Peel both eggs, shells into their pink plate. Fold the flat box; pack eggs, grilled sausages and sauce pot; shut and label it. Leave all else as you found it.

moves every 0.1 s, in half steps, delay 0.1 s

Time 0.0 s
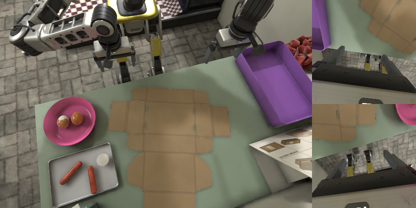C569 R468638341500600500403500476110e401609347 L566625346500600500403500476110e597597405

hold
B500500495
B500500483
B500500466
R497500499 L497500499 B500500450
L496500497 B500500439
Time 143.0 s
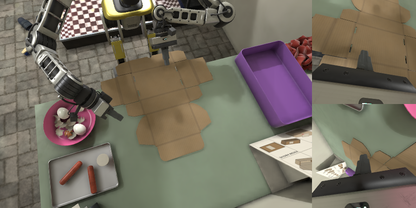C569 R474653292564574479454558568000e396631358 L519667365522569431405500470000e579634409

R519514489558532468500 L500524500
R519514489561532469500 L500520500
R521512488561532469500 L500518500
R524512489559530470500 L500518500
R529514498550522475500 L500514500
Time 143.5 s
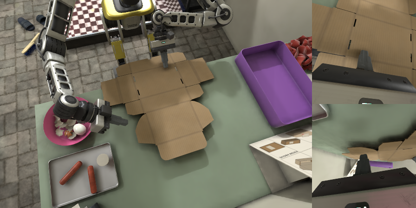C569 R479656289580559496492518598000e405634356 L519672365522569431405500470000e579636411

R535514506542512481500
R541514512537508484500
R543512513533508484500
R546512514526504486500
R549510514520502487500
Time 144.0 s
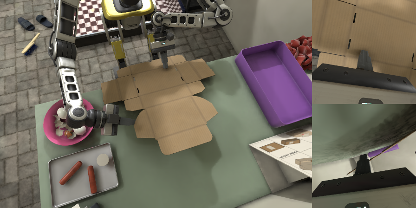C569 R490660292589545506500486599000e415637356 L519673365522569431405500470000e579636411

R550508516517500489500
R545508516515500490500
R531504511508500493500
hold
hold
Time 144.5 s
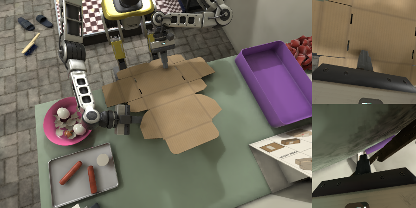C569 R499661295592538511499476597000e422638356 L519673365522569431405500470000e579636411

hold
hold
hold
R499500498
hold
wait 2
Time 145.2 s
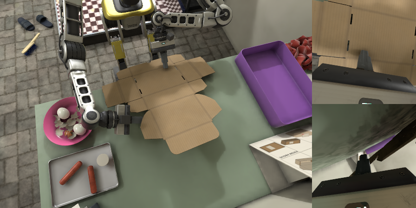C569 R499661295592538510499476597000e422638356 L519673365522569431405500470000e579636411

L501476497
L502454492e501476486
L511460474497500499500e508472489
L520484453494500497500e512478498
L525496445494500497500e511484503
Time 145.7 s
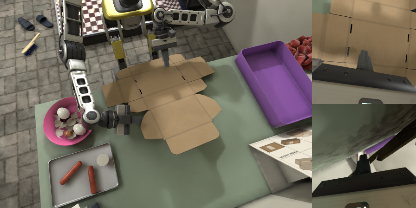C569 R499661295592538510499476597000e422638356 L520666361522568430405500470000e580632409

L523498446493500499500e510486506
L519504455495500498500
L515512465495500498500
L507520480
L503526494
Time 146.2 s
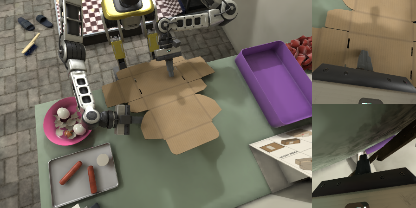C569 R499661295592538510499476597000e422638356 L525668349523564427405500470000e582630411

L502530499
L500536500
L501534502
hold
L500524504
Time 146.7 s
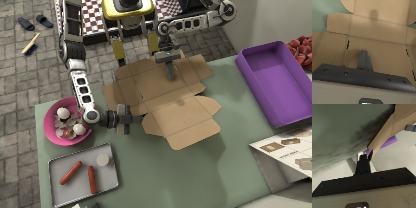C569 R499662295592538510499476597000e422638356 L525670348523562425405499470000e581632411

hold
hold
R526488497502502495500
R546474500501502490500
R534456520499490485500
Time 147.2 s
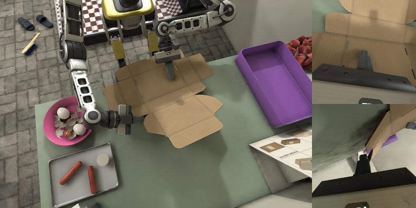C569 R503659294593535509499476597000e425637356 L525670348523562425405499470000e581632411

R506444540495474482500
R489444554487462484500
R485448561477458487500
R485458568471462493500
R484466570472468499500e463510504
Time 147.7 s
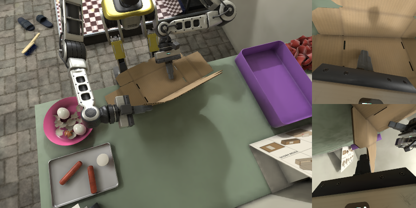C569 R501646307591528531470493595000e422637356 L525669348523561424405499470000e581632411

R486476574481478503500e451520511
R486486578492488507500
R483500578498494505500
R476508568
R475516559
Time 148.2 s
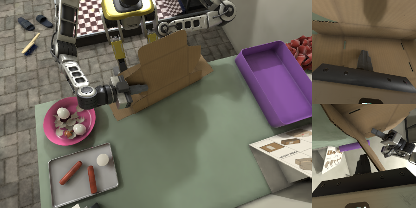C569 R496642324587534536462501592000e411643360 L525670348523562425405499470000e581632411

R481518553
R483522544
R486518528
R503500489
R521482447
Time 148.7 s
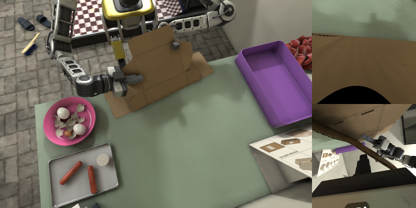C569 R492646334587534537461500592000e402649367 L525670348523562425405499470000e581632411

R532478421
R534488416502500499500
R531502415508504498500
R529514416514510497500
R526528422520520498500
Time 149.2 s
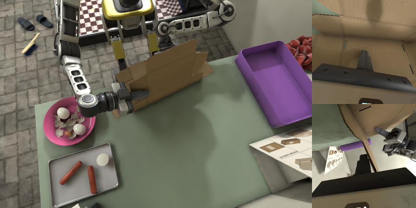C569 R500644312588530537463496593000e419637356 L525670348523562425405499470000e581632411

R521536429524528503500
R507540437516530509500
R491538446501526515500
R470534453483516523500
R455530463470500528500
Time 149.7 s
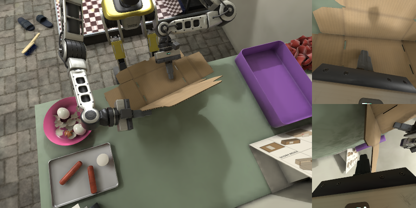C569 R499653297591537520484488598000e423633354 L525670348523562425405499470000e581632411

R453536485469486531500
R455550506477478533500
R460560527484472534500
R465562535489470531500
R477548529495478521500
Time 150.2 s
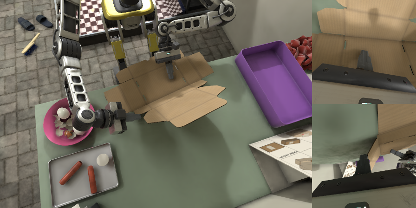C569 R489662299575562524469501595000e421630352 L525670348523562425405499470000e581632411

hold
hold
hold
R500504487510516497500
R497502470517534493500
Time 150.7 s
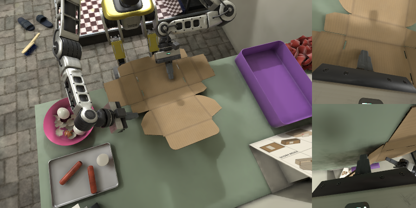C569 R486667301570566527464500593000e421630352 L525670348523562425405499470000e581632411

R501500461520542487500
R510498465519540481500
R518496465518540479500e486522512
R522496470517538477500e488524511
R534494484516526480500e503522510
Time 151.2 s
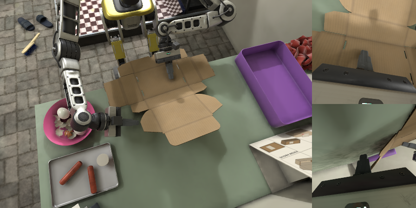C569 R489666291587549507501485599000e418635355 L525670348523562425405499470000e581632411

R549494498514514483500e518518508
R558492510509506488500e526512506
R559492516506500490500e528506505
R556490519504496491500
R551486522502492495500
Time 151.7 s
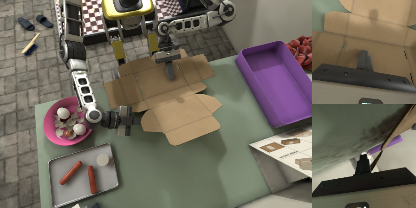C569 R503663294592538506503476597000e424638356 L525670348523562425405499470000e581632411

R529468528502486492500
R504452532501478486500
R488446536498474483500
R486448542491472484500
R487456548483472486500
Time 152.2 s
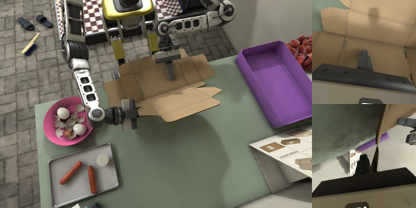C569 R505651303593528523482479596000e424637356 L525670348523562425405499470000e581632411

R488462550479474491500
R488468552475478496500
R489472551472482499500
R494484531482490501500
R501494511
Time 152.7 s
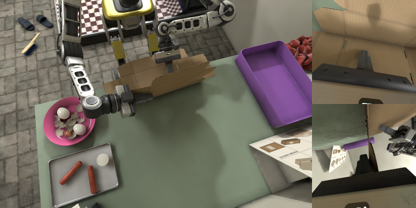C569 R502644315589530533465500594000e418641358 L525670348523562425405499470000e581632411

hold
hold
R491496521500498504500
R477494542499498507500
R471496552498498505500e445520521
R471504552e445520525
